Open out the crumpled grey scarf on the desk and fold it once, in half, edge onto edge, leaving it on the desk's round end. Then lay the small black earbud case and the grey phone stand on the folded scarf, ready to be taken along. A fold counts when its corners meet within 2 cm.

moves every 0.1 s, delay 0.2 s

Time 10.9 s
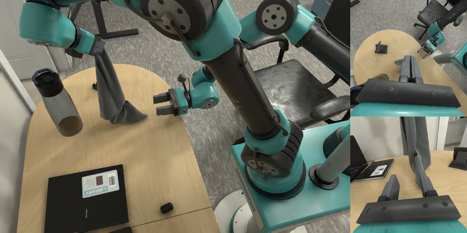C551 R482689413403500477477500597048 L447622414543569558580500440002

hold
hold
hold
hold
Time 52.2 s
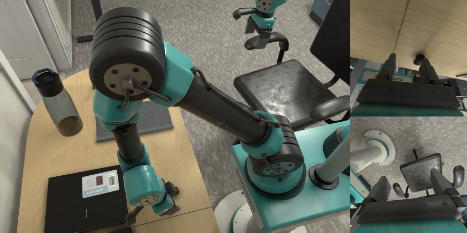C551 R580663477492600498477500597094 L497705331535592516457500590056

L504499517504502491500
L501499508503501495500
L500500502
hold
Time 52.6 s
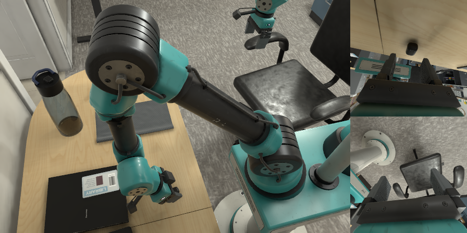C551 R580663477492600498477500597094 L499704340550584521460501592056

L500500500
L500501500
L502505501
L503510502
L504515502
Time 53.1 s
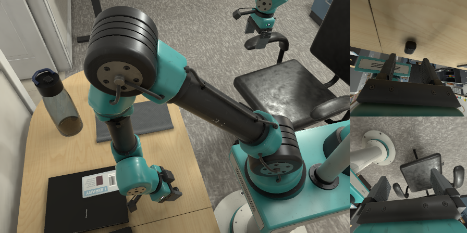C551 R580663477492600498477500597094 L499704341552583522461500592056

L504517502
L504514502
L503509501
L502505500
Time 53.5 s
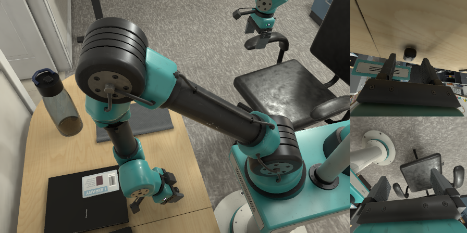C551 R580663477492600498477500597094 L501710341552583522461500592056

L500502500
hold
hold
L500500500500500500494
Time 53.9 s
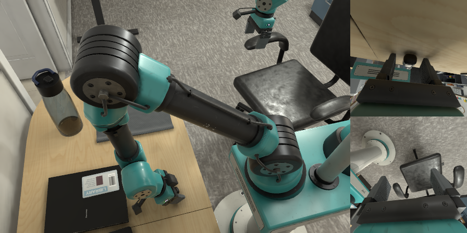C551 R580663477492600498477500597094 L501713342552583522460500592056

hold
L500500500500500500494
L500500500500500500494
L500500500500500500494
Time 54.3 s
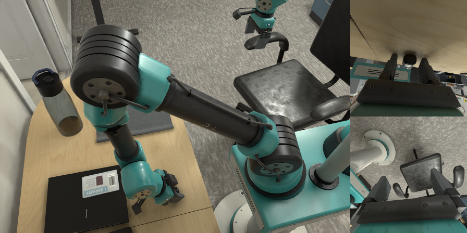C551 R580663477492600498477500597094 L501713342552583522460500592047

L500500500500500500494
L500500500500500500494
L500500500500500500494
L500500500500500500494
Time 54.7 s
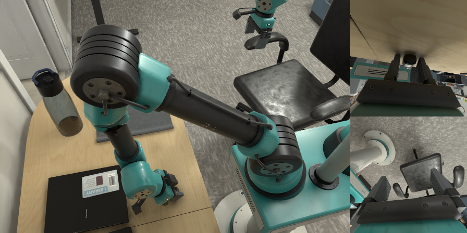C551 R580663477492600498477500597094 L501713342552583522460500592035

L500500500500500500494
L500500500500500500494
L500500500500500500494
hold
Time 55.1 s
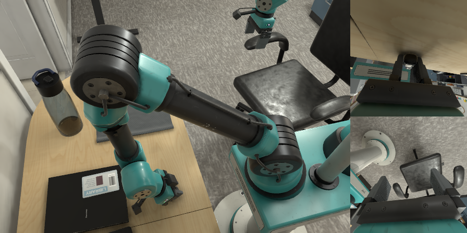C551 R580663477492600498477500597094 L501713342552583522460500592026

L500500500500500500494
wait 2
L499494499
L496487500500501500500
L493481504500502500500
L491477510500504500500
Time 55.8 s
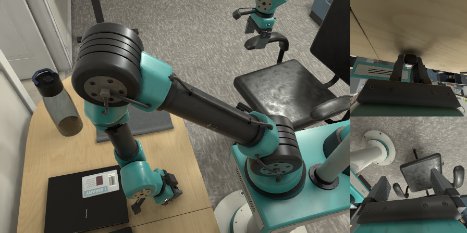C551 R580663477492600498477500597094 L501711341552583522461500592025

L489476520500507500500
L487477530500510500500
L486482539500512500500
L486486545500513500500
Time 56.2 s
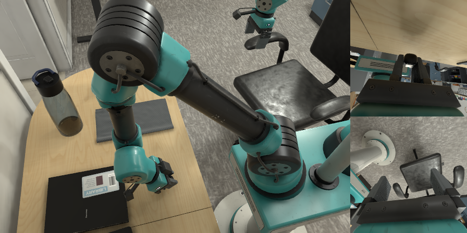C551 R580663477492600498477500597094 L497701348553583517468500595025

L487491546500513499500
L486494548501512500500
L487497549501511500500
L488499549501511500500
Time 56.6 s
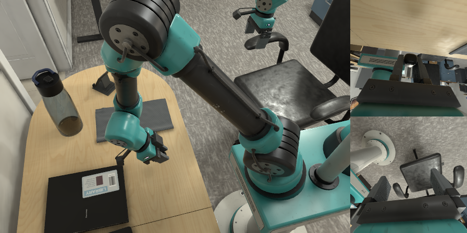C551 R580663477492600498477500597094 L491695368556583506488501599025

L487501549500511500500
L488502549500510500500
L488504550501510500500
L488507548501510500500
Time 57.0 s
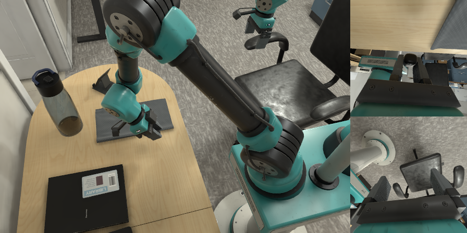C551 R580663477492600498477500597094 L485695390556583497505501600025

L489511547500510500500
L490515544500509500500
L492520537500507500500
L494523528501506500500
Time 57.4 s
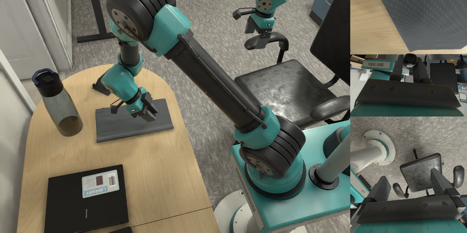C551 R580663477492600498477500597094 L481699411555583488520501598025

L496523518501504500500
L498521508
L499515503
L500508501
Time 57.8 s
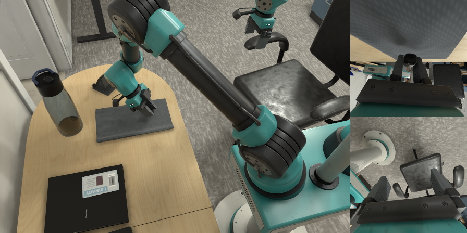C551 R580663477492600498477500597094 L478708422554583484528500596025

L500503500
hold
hold
hold
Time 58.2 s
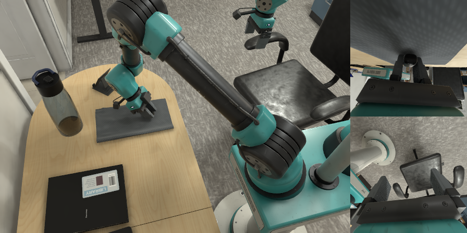C551 R580663477492600498477500597094 L478712422554583485528500596025

L500500500500500500516
hold
hold
hold
hold
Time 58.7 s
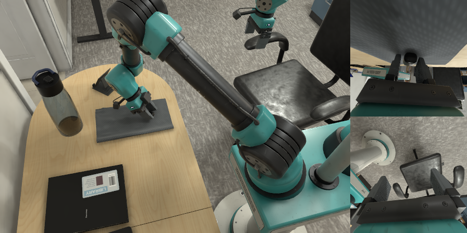C551 R580663477492600498477500597094 L478712422554583485528500596040

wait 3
L500494500500500500506
L499487500500501500524
L496479502500501501500
L492472506501501503532
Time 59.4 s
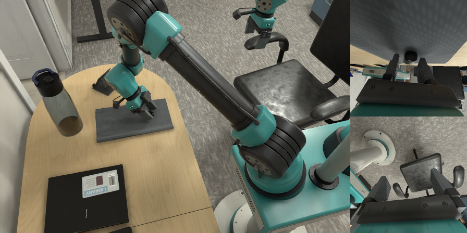C551 R580663477492600498477500597094 L478710422554583484528500596047

L486467510502503506500
L479465515503504509524
L473467519504505510500
L469471522504505511500
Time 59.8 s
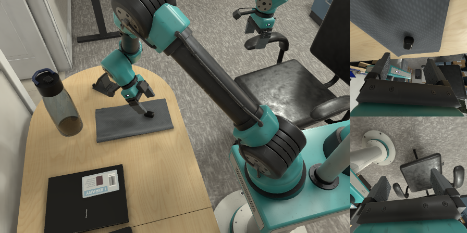C551 R580663477492600498477500597094 L473697425547587485531500595083

L465477525504505512500
L464483526504505511500
L462490528504505510500
L460495530505505510500
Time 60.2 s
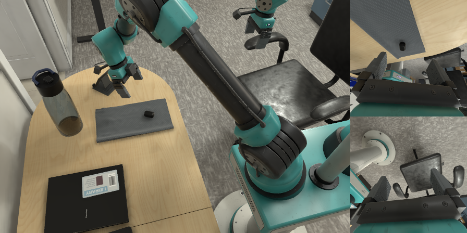C551 R580663477492600498477500597094 L459685436531594487539500592094

L459500531505504509500
L459501531505504509500
L458502531505504509500
L459501530504504509500
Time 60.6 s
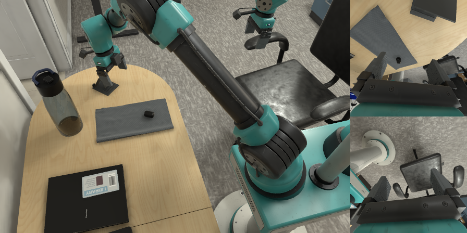C551 R580663477492600498477500597094 L442683449517598492545499589094

L463502527504504508500
L469501523504503507500
L477501516503502506500
L486502511502502504500
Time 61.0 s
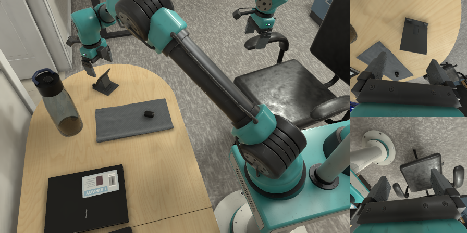C551 R580663477492600498477500597094 L425683462505600498550499586094

L493502505
hold
hold
L500500500
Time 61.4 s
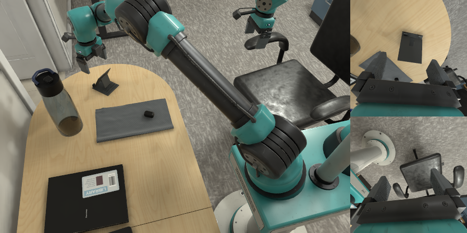C551 R580663477492600498477500597094 L420683465500600500552500585094

L500501501
L499509505
L498519509
L497530509
L497537507
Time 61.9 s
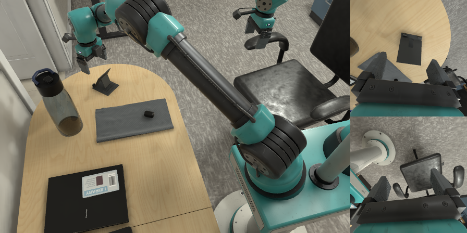C551 R580663477492600498477500597094 L420686467500600500552500585094

L499541504
L500539502
L500536501
L500530500
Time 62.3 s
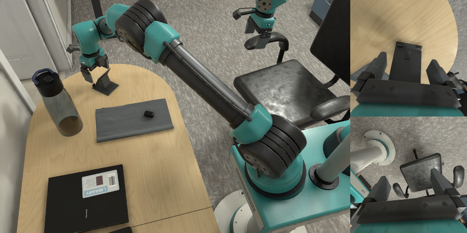C551 R580663477492600498477500597094 L419702469500600500552500585094

L500522500
L500514499
L500506500
hold
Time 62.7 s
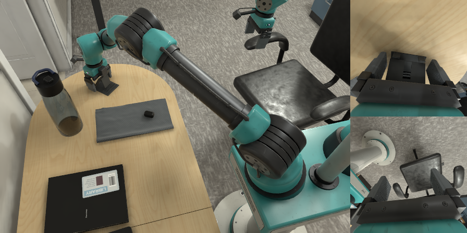C551 R580663477492600498477500597094 L419714470500600500552500585094

hold
hold
L500500500500500500494
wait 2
L500500500500500500494
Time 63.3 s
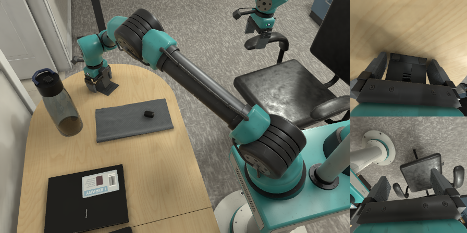C551 R580663477492600498477500597094 L419715470500600500552500585092

hold
L500500500500500500494
hold
L500500500500500500494
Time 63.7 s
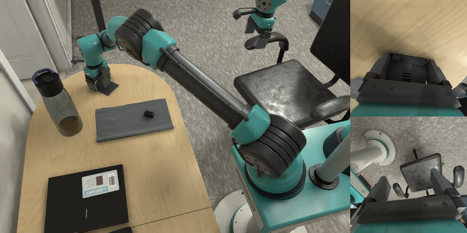C551 R580663477492600498477500597094 L419715470500600500552500585082

hold
hold
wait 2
L500495498
L502488496
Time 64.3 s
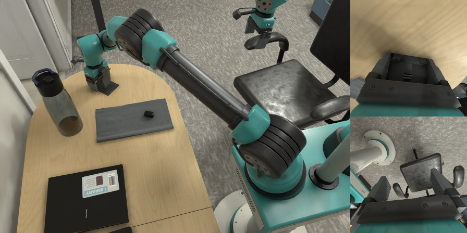C551 R580663477492600498477500597094 L419715470500600500552500585077

L505482490
L507480484
L511481474
L515484467
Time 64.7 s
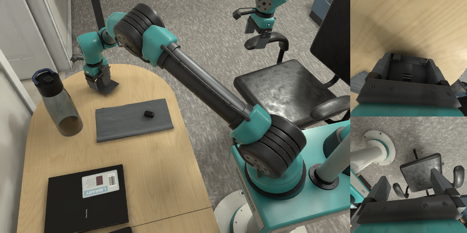C551 R580663477492600498477500597094 L420709466500600500552500585077

L518489461
L520495457
L520499455
L519501456
